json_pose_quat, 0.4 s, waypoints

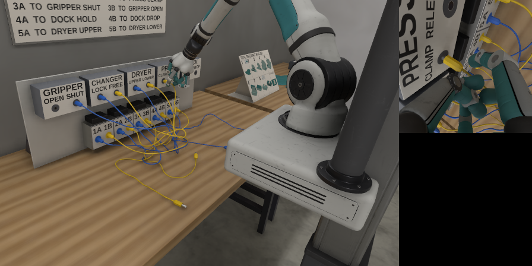R 714 -228 230, 50 9 -86, -70 62 -34, 35, tips 0 29 99, 20 -7 146, 16 22 108, -12 16 146, 15 5 118. Base. Camera -81 675 593, 51 -74 -45, -80 -60 9
{"arm": {"position": [0.714, -0.228, 0.230], "rotation": [0.254, -0.427, 0.865, -0.071], "gripper": 0.035, "thumb": [0.000, 0.029, 0.099], "index": [0.020, -0.007, 0.146], "middle": [0.016, 0.022, 0.108], "ring": [-0.012, 0.016, 0.146], "little": [0.015, 0.005, 0.118]}, "base": [0.000, 0.000, 0.000]}

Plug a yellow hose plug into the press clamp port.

{"arm": {"position": [0.715, -0.228, 0.229], "rotation": [0.253, -0.427, 0.865, -0.070], "gripper": 0.028, "thumb": [0.000, 0.028, 0.100], "index": [0.008, -0.003, 0.145], "ring": [-0.005, 0.007, 0.144], "little": [0.016, 0.006, 0.116]}}
